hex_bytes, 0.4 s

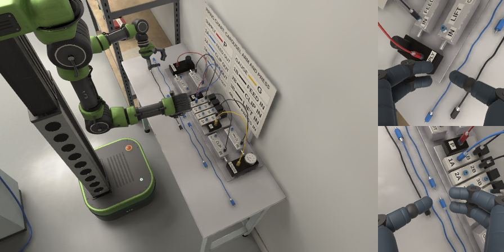R -33 1185 860, 27 80 53, 93 -35 5, 22, tips 0 -20 130, 12 19 131, -12 19 131. L -149 1184 1187, 63 78 -3, -55 42 -72, 22, tips 0 20 130, 12 -19 130, -12 -19 130. Base. Camera 2105, 0 84 54, 100 0 0

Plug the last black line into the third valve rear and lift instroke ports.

6706E49568FE41B5D2D4A80080080080080080080080080043993484D69346EAC5D41800800800800800800800800800800800800
